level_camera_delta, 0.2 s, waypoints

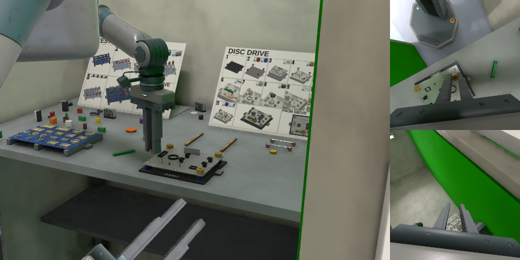R -9 343 620, 64 -46 61, 70 69 -21, 30. L -110 448 1195, 0 100 0, -71 0 70, 19. Base. Camera 512, 0 31 95, 100 -1 0

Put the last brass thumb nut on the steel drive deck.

R500500500 L497504501500498500481 B500500500
